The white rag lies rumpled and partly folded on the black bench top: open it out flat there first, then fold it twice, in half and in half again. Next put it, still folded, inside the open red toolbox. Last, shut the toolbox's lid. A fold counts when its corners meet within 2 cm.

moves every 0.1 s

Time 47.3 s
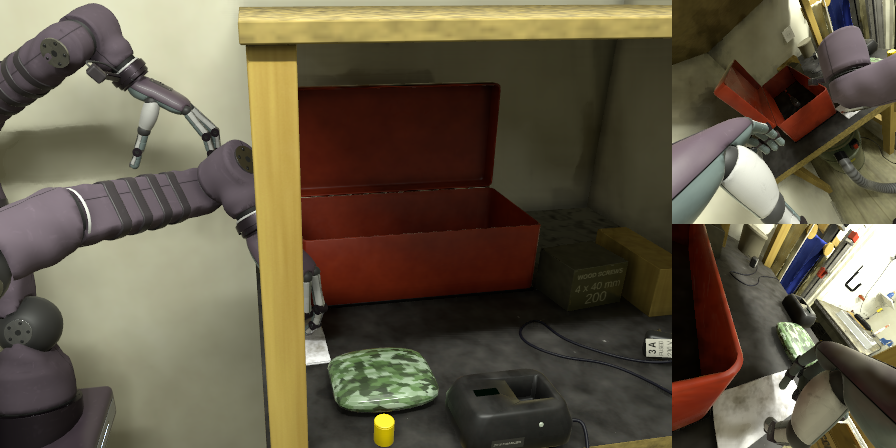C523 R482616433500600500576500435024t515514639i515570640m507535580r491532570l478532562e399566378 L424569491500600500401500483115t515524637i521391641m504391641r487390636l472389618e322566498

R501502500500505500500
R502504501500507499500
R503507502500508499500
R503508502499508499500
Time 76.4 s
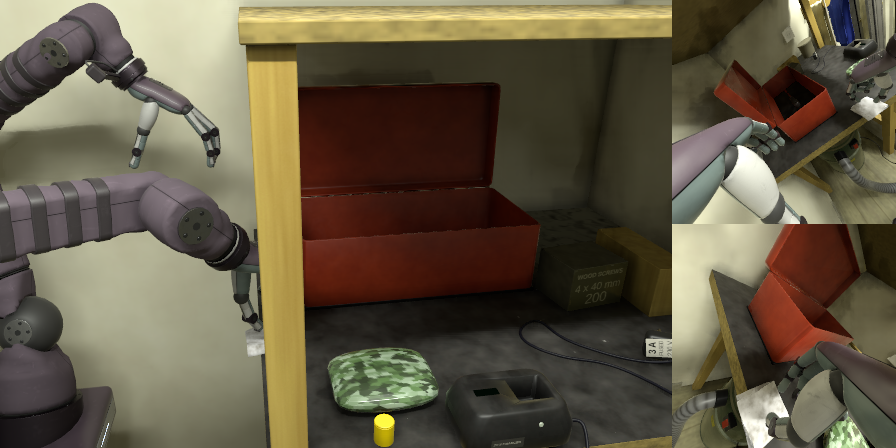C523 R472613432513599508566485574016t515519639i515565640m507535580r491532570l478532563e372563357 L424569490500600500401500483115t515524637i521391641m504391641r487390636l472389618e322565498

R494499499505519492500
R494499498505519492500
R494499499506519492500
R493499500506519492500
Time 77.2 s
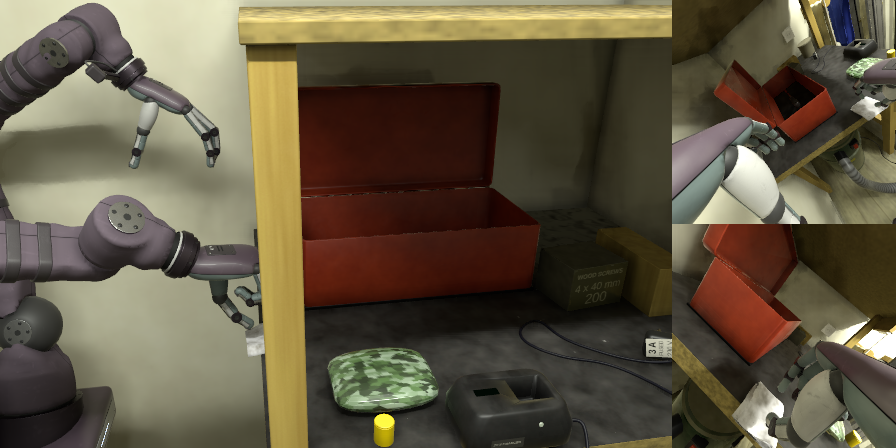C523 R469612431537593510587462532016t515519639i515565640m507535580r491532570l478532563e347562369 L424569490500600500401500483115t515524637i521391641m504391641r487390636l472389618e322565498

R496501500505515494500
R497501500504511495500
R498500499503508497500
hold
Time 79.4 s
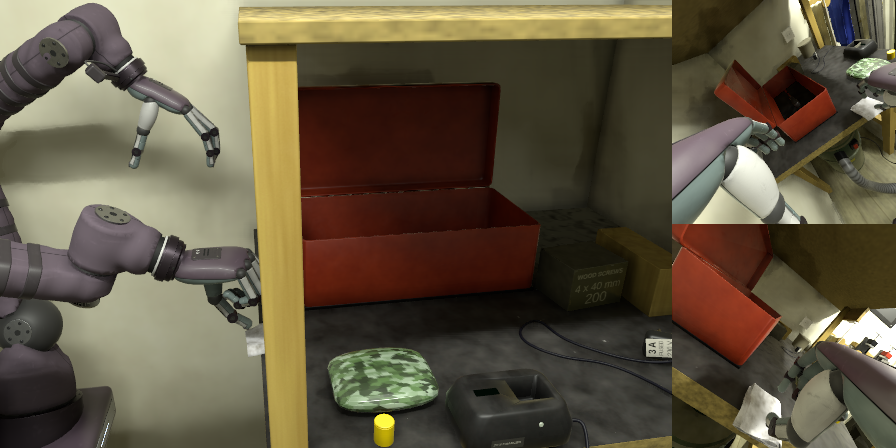C523 R468612431545589508588455515017t515519639i515566640m507535580r491532570l478532563e342562372 L424569490500600500401500483115t515524637i521391641m504391641r487390636l472389618e322565498

R497502500500498500500t500484500i500515500
R495504500500497499500
R493506500
R494507499
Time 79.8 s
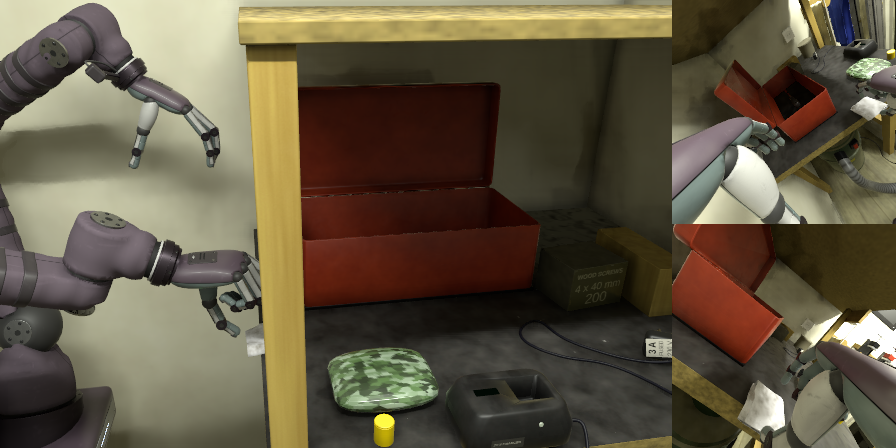C523 R466614431545589509587454517039t515504639i515580640m507535580r491532570l478532563e341563370 L424569490500600500401500483115t515524637i521391641m504391641r487390636l472389618e322566498

R496509499e499500499
R499511499e503499497
R501513500e505499500
R503513500e506499503
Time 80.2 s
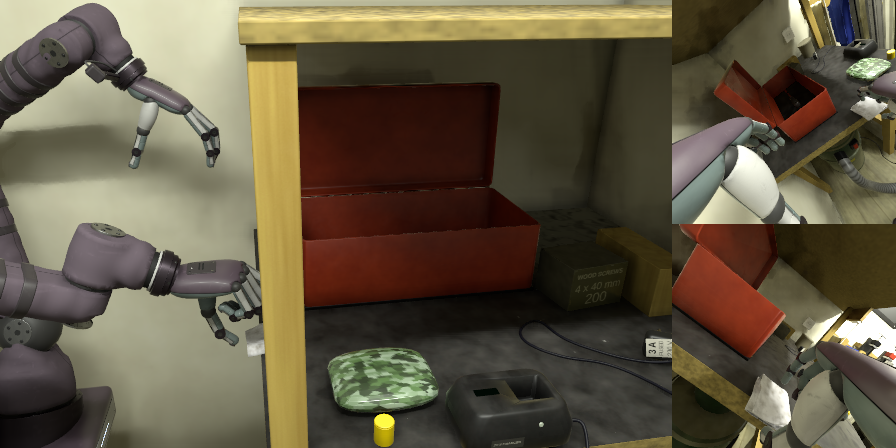C523 R466618431545589509587454517040t515503639i515580640m507535580r491532570l478532563e341563370 L424569490500600500401500483115t515524637i521391641m504391641r487390636l472389618e322565498

R505512501e508498502
R506511501e511497500
R506510501
R507508501
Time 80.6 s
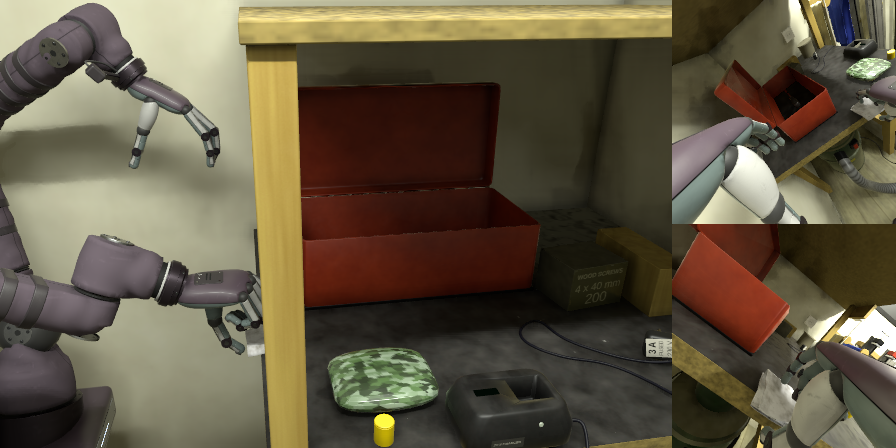C523 R468622432545589509587454517040t515503639i515580640m507535580r491532570l478532563e345562370 L424569490500600500401500483115t515524637i521391641m504391641r487390636l472389618e322566498

R510504501
R512501501
R512500501
R508500501
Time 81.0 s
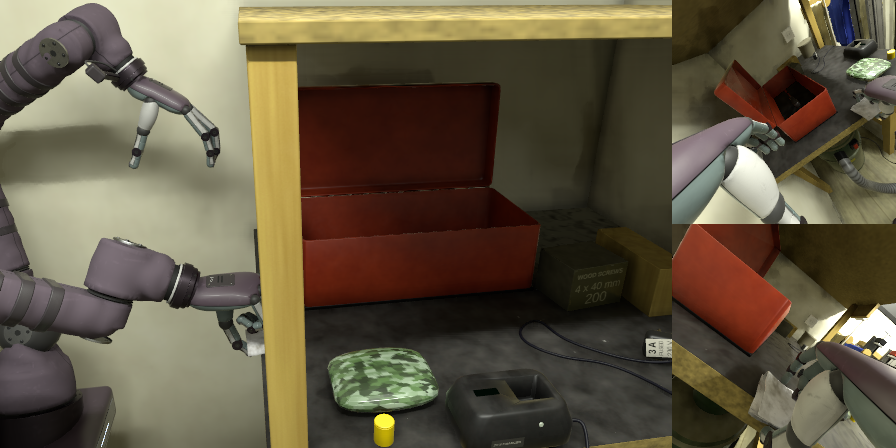C523 R472623432545589509587454517040t515503639i515580640m507535580r491532570l478532563e352561368 L424569490500600500401500483115t515524637i521391641m504391641r487390636l472389618e322566498

R504499501
hold
hold
hold
R499497499500499501500t500510500i500490500
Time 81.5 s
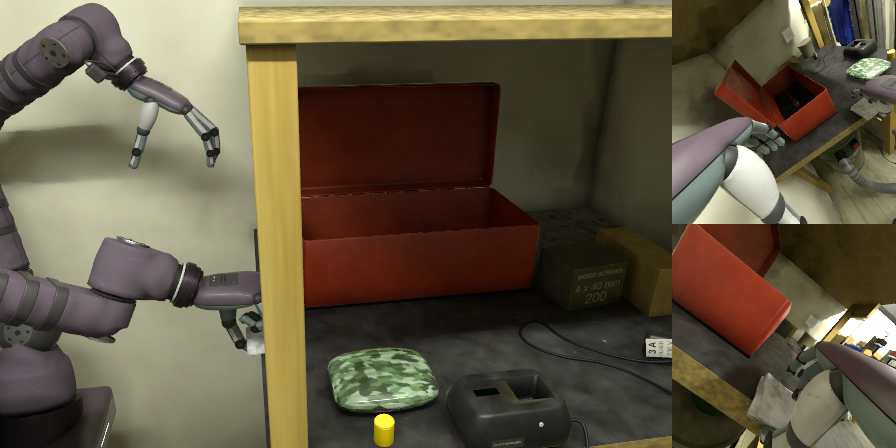C523 R473623433545589509587454517039t515503639i515580640m507535580r491532570l478532563e353561367 L424569490500600500401500483115t515524637i521391641m504391641r487390636l472389618e322566498

R498495499t500511500i500488500
R497492499i500488500
R497492499t500494500i500489500e489501508
R497492499i500489500
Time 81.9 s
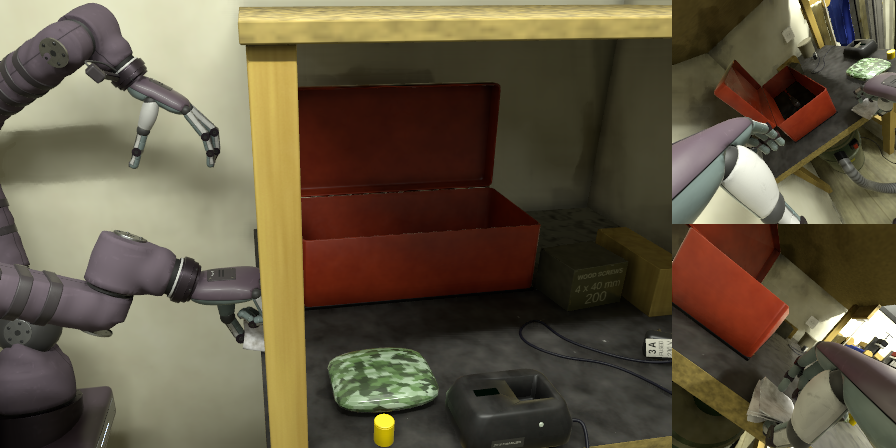C523 R472620432544589509587455518025t515511640i515566640m507535580r491532570l478532563e351561369 L424569490500600500401500483115t515524637i521391641m504391641r487390636l472389618e322566498

R497493499i500489500
R497493500t500505500i500497499m500500499l500500499
R497493500t501515499i501493496m500500496r500500497l500500497
R497493499t501521498i501489495r500500496
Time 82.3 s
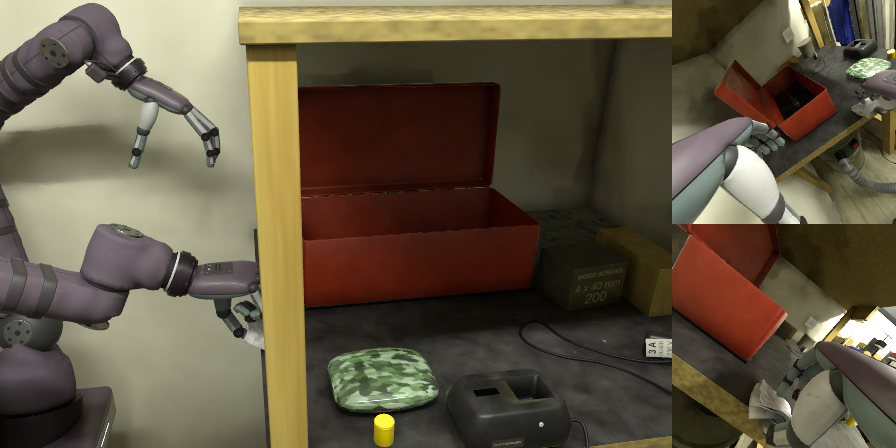C523 R471618432544589509587455518016t515514639i516555638m507535578r491532568l478532561e348561370 L424569490500600500401500483115t515524637i521391641m504391641r487390636l472389618e322566498

R497493499t501516498i501489496m500500496l500500497
R497495499t499501501i499504504m500500503r500500503l500500502
R497498499t499505502i499507505l500500503
Rt500502500i500503502m500500503r500500502l500500502
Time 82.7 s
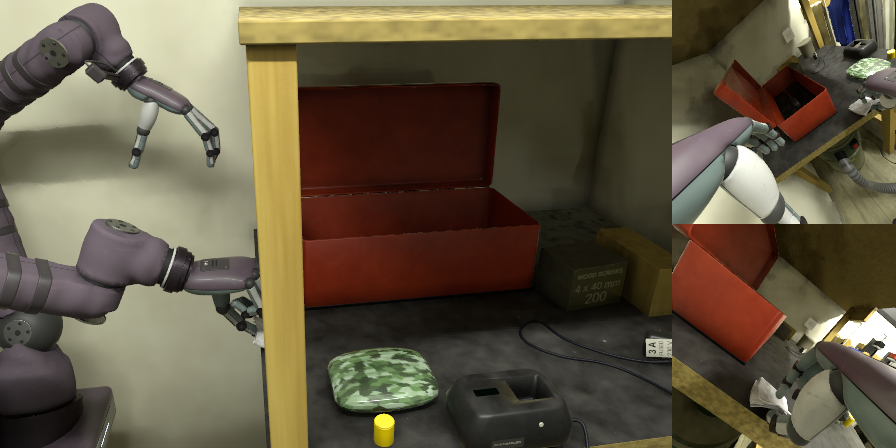C523 R470616432544589509587455518006t515524640i515555641m507535579r491532570l478532562e346562370 L424569490500600500401500483115t515524637i521391641m504391641r487390636l472389618e322566498

Rt500501500i500501500m500500501r500500501l500500501
Rt500503499i500498499
Rt500508499i500493498m500500498r500500499l500500499
Rt500504501i499497501m500500501r500500501l500500501
